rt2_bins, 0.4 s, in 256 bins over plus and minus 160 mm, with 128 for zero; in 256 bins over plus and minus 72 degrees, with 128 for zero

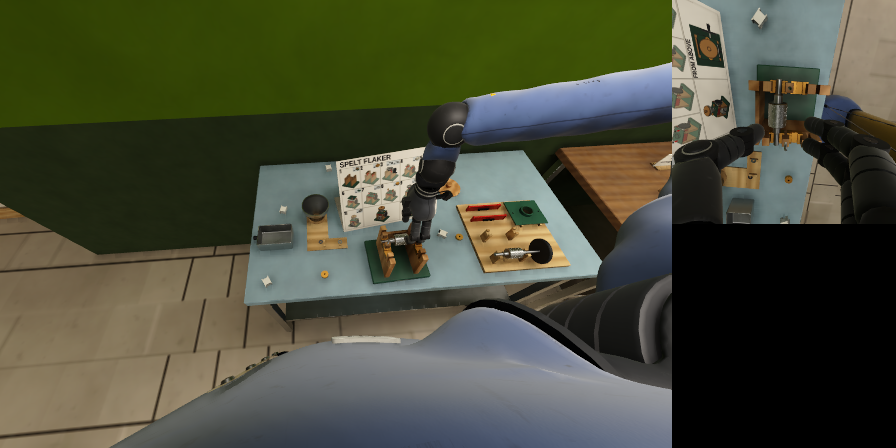R 497 -335 221, 0 -1 -100, -100 7 0, 49, tips 0 -37 176, 15 35 178, -15 36 178. Base. Camera 134 -23 896, 53 -11 -84, -20 -98 0

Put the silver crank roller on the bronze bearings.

0 124 128 130 128 128 128 172 128 128 128 128 128 128 128 128 128 57 128 128
